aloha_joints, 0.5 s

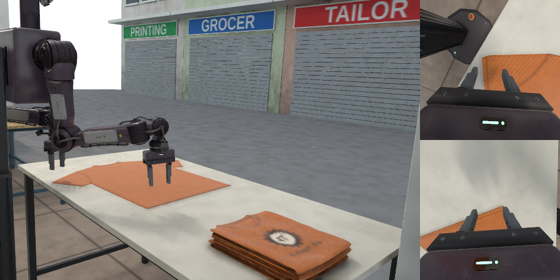R joints 4 -7 53 106 -40 -101 -89, 348 -462 114, 4 -5 -100, -97 26 -5, 58. L joints -34 22 -27 128 -46 -88 19, 178 97 78, 0 0 -100, 87 48 0, 55. Torso joints 860. Base. Camera -454 -1584 524, 67 72 -18, 74 -68 5
[-0.594, 0.391, -0.467, 2.242, -0.797, -1.532, 0.331, 0.50, 0.064, -0.122, 0.922, 1.851, -0.690, -1.771, -1.561, 0.53, 0.860, 0.000, 0.000, 0.000]

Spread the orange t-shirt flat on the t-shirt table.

[-0.568, 0.390, -0.466, 2.210, -0.886, -1.515, 0.178, 0.46, 0.001, -0.162, 0.861, 1.836, -0.755, -1.723, -1.606, 0.44, 0.860, 0.000, 0.000, 0.000]
